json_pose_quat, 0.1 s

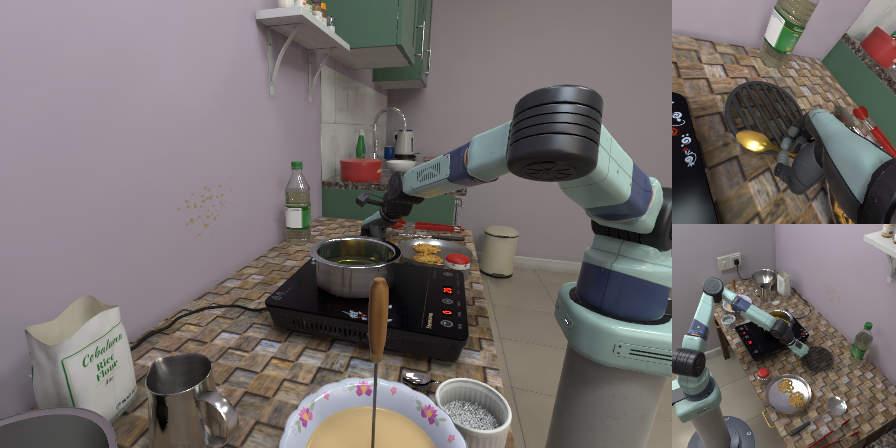R 571 -90 41, 10 7 -99, 62 -78 0, 0, tips 18 36 106, 20 52 108, 7 45 65, -10 41 58, -22 41 52. Camera 381 789 380, 30 -91 -27, -95 -31 0
{"arm": {"position": [0.571, -0.090, 0.041], "rotation": [0.018, -0.942, -0.330, -0.058], "gripper": 0.000, "thumb": [0.018, 0.036, 0.106], "index": [0.020, 0.052, 0.108], "middle": [0.007, 0.045, 0.065], "ring": [-0.010, 0.041, 0.058], "little": [-0.022, 0.041, 0.052]}}

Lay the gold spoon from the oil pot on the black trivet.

{"arm": {"position": [0.598, -0.099, 0.041], "rotation": [0.019, -0.935, -0.351, -0.057], "thumb": [0.018, 0.039, 0.105], "index": [0.019, 0.049, 0.106], "ring": [-0.010, 0.042, 0.058], "little": [-0.021, 0.040, 0.053]}}
